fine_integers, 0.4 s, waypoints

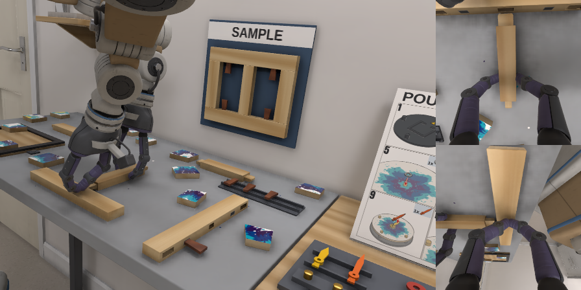R 263 71 853, -23 36 -91, -84 -54 0, 0, tips 0 -4 144, 0 6 145. L 359 170 840, -18 -11 -98, -55 83 0, 23, tips 0 19 145, 0 -21 146. Base. Camera 254 -550 1125, 39 88 -28, 92 -38 10
26349,7118,85300,-25261,13736,5597,0,0,-420,14450,0,554,14548,35898,16961,84009,8459,-28130,869,2281,0,1857,14494,0,-2084,14606,0,0,0

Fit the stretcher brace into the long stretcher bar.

26241,7021,84271,-25276,13767,5574,0,0,2321,12584,0,-3492,11408,35855,16941,83787,8475,-28142,885,810,0,-1100,12925,0,2315,12004,-5,2,1
